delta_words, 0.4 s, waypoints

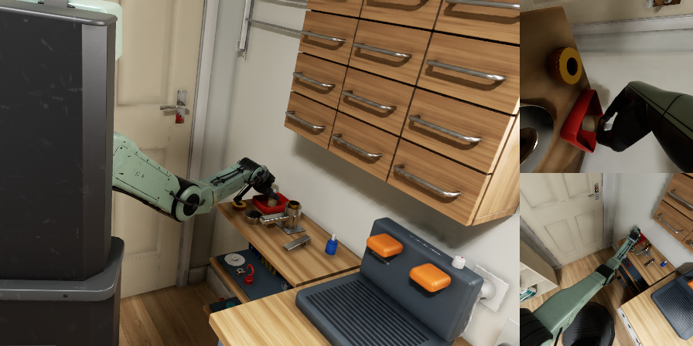R 154 644 1377, 73 62 30, -35 -5 94, 12, tips 19 34 149, 21 75 150, 8 54 77, -14 51 68. Base. Camera 701, 6 38 92, 99 -16 0

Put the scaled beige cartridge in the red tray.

R left 11 up 21 near 16 tipaway 0 open 16t501488500i499513500m500499504r501497508
